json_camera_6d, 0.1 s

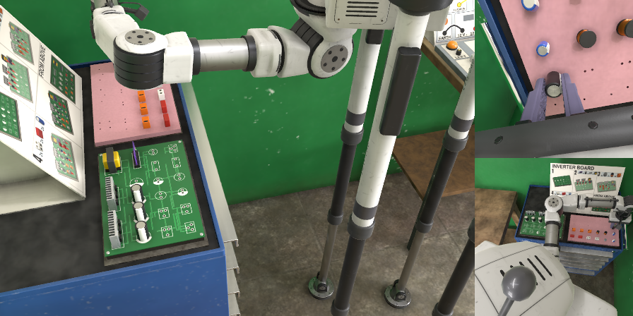R -307 -248 1318, 1 72 70, 23 67 -70, 21. Base. Camera 1732, -2 -72 -70
{"arm": {"position": [-0.307, -0.248, 1.318], "rotation": [0.973, -0.170, 0.155, 0.229, 0.675, -0.702], "gripper": 0.021}, "base": [0.000, 0.000, 0.000]}

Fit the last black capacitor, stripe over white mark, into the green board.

{"arm": {"position": [-0.307, -0.250, 1.316], "rotation": [0.973, -0.170, 0.155, 0.230, 0.675, -0.702], "gripper": 0.000}, "base": [0.000, 0.000, 0.000]}
